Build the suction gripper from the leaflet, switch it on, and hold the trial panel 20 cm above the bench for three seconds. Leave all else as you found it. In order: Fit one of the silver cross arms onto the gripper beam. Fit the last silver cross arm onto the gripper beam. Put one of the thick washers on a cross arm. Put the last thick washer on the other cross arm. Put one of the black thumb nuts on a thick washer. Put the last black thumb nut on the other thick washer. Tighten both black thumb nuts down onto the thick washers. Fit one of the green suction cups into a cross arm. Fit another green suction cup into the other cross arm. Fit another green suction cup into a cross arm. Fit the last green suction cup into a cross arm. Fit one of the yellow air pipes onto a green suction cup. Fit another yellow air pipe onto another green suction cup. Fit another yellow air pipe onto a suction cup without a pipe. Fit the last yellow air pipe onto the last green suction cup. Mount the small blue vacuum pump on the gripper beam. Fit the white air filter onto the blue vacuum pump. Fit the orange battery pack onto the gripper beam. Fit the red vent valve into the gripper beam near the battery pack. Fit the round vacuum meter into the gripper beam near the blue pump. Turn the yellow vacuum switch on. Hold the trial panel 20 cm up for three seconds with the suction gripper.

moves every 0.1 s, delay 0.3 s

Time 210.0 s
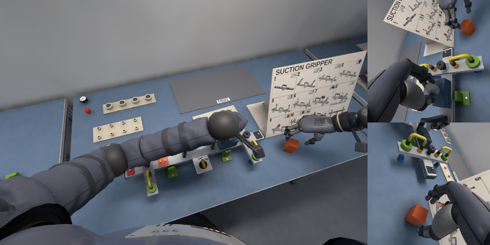C556 R613647329500600500409500541056t515511624i523582626m507582625r490540566l479539560e628583246 L543630325497600508431503428015t514467624i524437625m505438625r490457556l478458551e452609295 E506557

Lt503477491i498511496m500510495
L499500501500500499500
R500500500 L499501502
L499503501
L499504500
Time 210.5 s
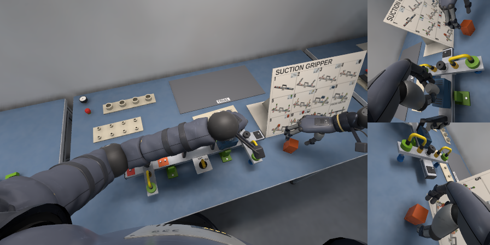C556 R613647329500600500409500541056t515511624i523582626m507582625r490540566l479539560e628582246 L543630325497600508431504428015t515467624i524437625m506438625r490457556l478458551e452609295 E506557

L499505500
L500505500
L500505500
L500505500
L500505500
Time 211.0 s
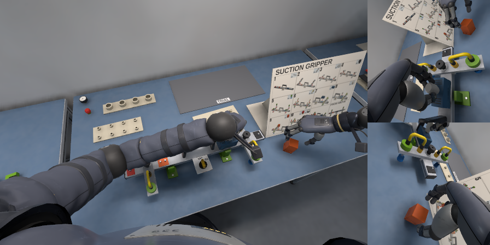C556 R613647329500600500409500541056t515511624i523582626m507582625r490540566l479539560e628583246 L543632326498600508431504428015t515467624i524437625m506438625r490457556l478458551e451610294 E506557

L500505499
hold
hold
hold
R500496500 Lt502488496i499506498m500506498
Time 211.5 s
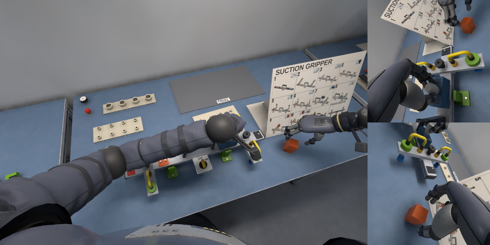C556 R613647329500600500409500541056t515511624i523582626m507582625r490540566l479539560e628583246 L543634326498600508431504428015t514467624i524437625m506437625r490457556l478458551e451610294 E506557

R500493499 L500502499t500499500i500500501m500501500
R501497499 Lt500501500i500498500m500498500
R500504499 L501500499t500502500i500497500m500497500
L501491499t500503500i500497500m500497500
L499480500t501509500i500493500m500492500r500501502l500501501
L492471502500499500500t501510500m500492500r500503503l501502505
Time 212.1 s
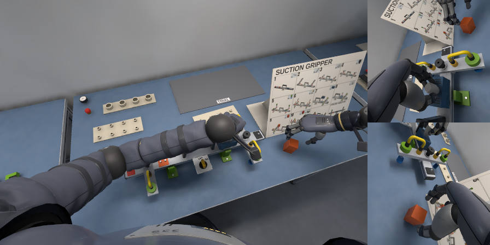C556 R613645329500600500409500541056t515511624i523582626m507582625r490540566l479539560e629582246 L543634326498600508431504428018t514468624i524435626m505436625r490457556l478458551e450610294 E506557

L483468504t501505500i500498500m501497500r500502506l500501503
L466472510500498500500t500506500i499495500m501496500r500501504l501501505
L451478517500496500500r500500503l501501504
L441486519499494500500r500500502
L438494519499493500500i500499500r500500502l500501502e450496496
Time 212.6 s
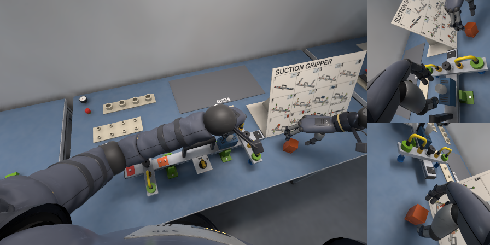C556 R613646329499600500409499541056t515511624i523582626m507582625r490540566l479539560e628582246 L539623327498600508432504427036t515478624i524428625m506427625r490460560l478460555e450608297 E506557

L437502519499491500500m500499500r500500502e447496491
L438507519499490500500r500500502l500500501
L439509520498490499500r500500502
L439508521499490499500
R500500500 L437509520499489500500
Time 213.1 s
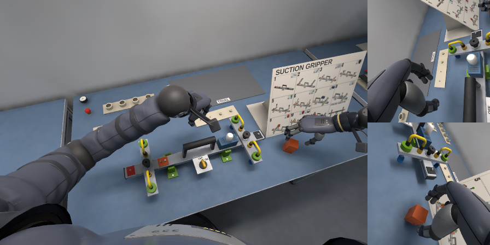C556 R613646329499600500409499541056t515511624i523582626m507582625r490540566l479539560e628582246 L510617337498600507440504420043t515482624i523424625m506424625r490460564l478461559e426606296 E506557

L437511519499489500500
L439511518499490500500
L441510517499490500500
L443512518500490500500
L443516519500490499500
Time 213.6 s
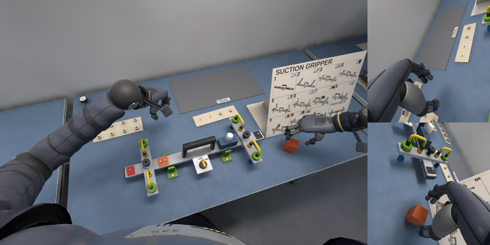C556 R613646329499600500409499541056t515511624i523582626m507582625r490540566l479539560e628582246 L477622347498600504457503410044t515482624i523424625m506423625r490460566l479461559e402602285 E506557

L441517519499489499500e476483483
L440516519499489500500
L440516520500490500500
L441516521500490499500
L441518522499490499500
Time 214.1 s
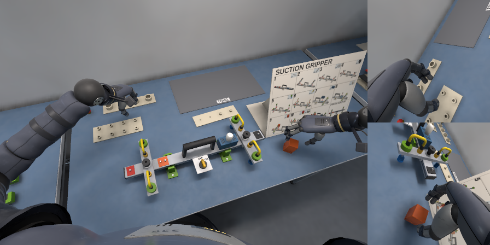C556 R613646329499600500409499541056t515511624i523582626m507582625r490540566l479539560e628582246 L446630358499600502475502403044t515482624i523424625m506423625r490460566l479461560e386594274 E506557

L441520523500490500500
L441521521500491500500
L442521518500493500500
L445522516500495500500
L450525513500496500500
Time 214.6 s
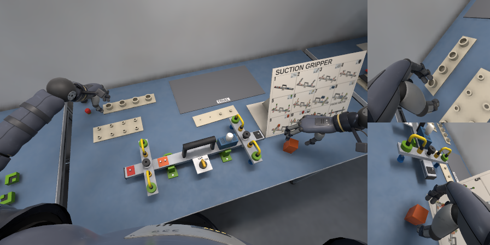C556 R613646329500600500409499541056t515511624i523582626m507582625r490540566l479539560e628582246 L414639369500600500493500400044t515482624i524424625m506423625r490460566l479461560e380589271 E506557

L466524509
L483521505
L496512502
L500504500
hold
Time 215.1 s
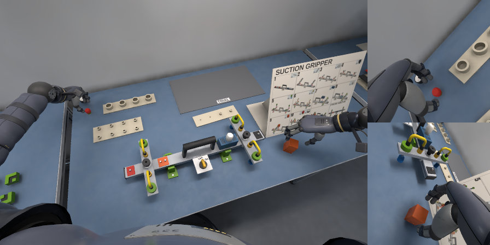C556 R613646329500600500409500541056t515511624i523582626m507582625r490540566l479539560e628582246 L387651377501600500502500400044t515482624i523424625m506423625r490460566l479461560e383589275 E506557

hold
hold
hold
R500509500 L500507500
R499519500 L499514500
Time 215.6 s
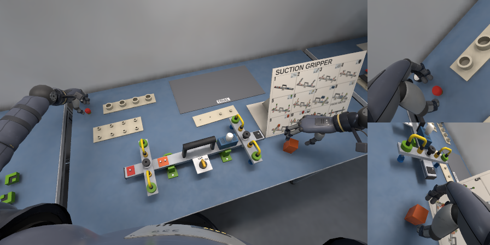C556 R613646329500600500409500541056t515511624i523582626m507582625r490540566l479539560e628582246 L386654378500600500502500400044t515482624i523424625m506423625r490460566l479461560e384590276 E506557

R499522499 L500516501
R500519500t500505500i500496500m500496500 L500514501t500496500i500504500m500504500
R500512500t500512500i500488500m500488500 L501509500t500489500i500512500m500512500
R499505499500500499500t500512500i500488500m500488500 L500503500i500512500m500512500
Rt500511500i500488500m500488500 Lt500490500i500513500m500512500
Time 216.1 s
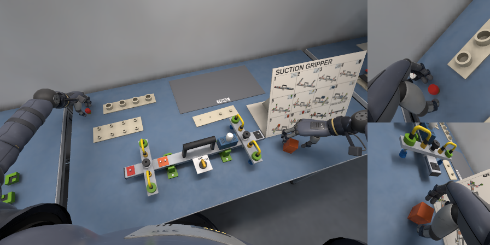C556 R613653329499600500409499541055t515512624i523582626m507582625r490540566l479539560e626585247 L386660378500600500502500400043t515482624i524424625m506424625r490460566l479461560e386592277 E506557

Rt500508500i500494500m500494500 Lt500491501i500506500m500505500
Rt500499500i500499500m500499500 L500500500t500499501i500501500m500505500
Rt501508498i499496499m499495498r500501499l500500499 Lt501494498i499505498m500504498r500500499l500500499
Rt502518495i499491497m499491496r500500497l500500497 Lt502484494i498510497m499508496r500500497l500500497
Rt502525492i499487496m499488495l501500497 Lt502482493l501500497
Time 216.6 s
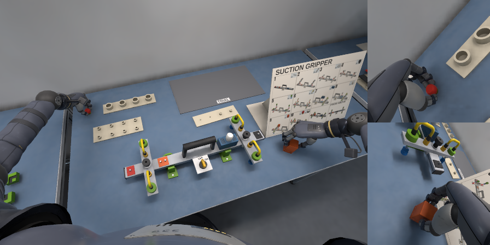C556 R612656329500600500409500541031t515523625i524569626m507569626r490540566l479539560e626587247 L386661378500600500502500400018t514471625i524438626m507438626r490460566l479461560e387593277 E506557

Rr500500497 Lt502484494r500500497
Rt502525492i499486496m500487495r500500497l501501497 Lt502482494i499511496m500509497r500500497l501499498
Lt502483495l501499498
Rr500500497l500500498 Lr500500497l500500498
Rr500501497l500500498 Li498510497l500500498
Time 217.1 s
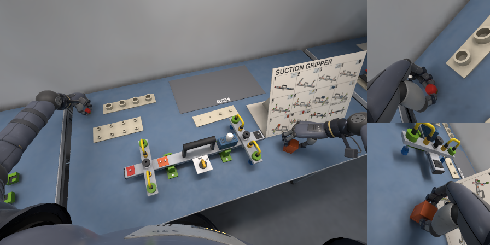C556 R613656328500600500409500541028t515525624i524568625m506568625r490540562l479539556e625586247 L386661378500600500502500400016t515470624i523439626m506439625r490460562l479461556e387593277 E506557

R500498500 L500499500r500499497l500500498
R500489499 L500494500
R499478498r500501498l500501499 L499490500l500499498
R494465498500501500500 L499492500r499499499
R485455498500502500500
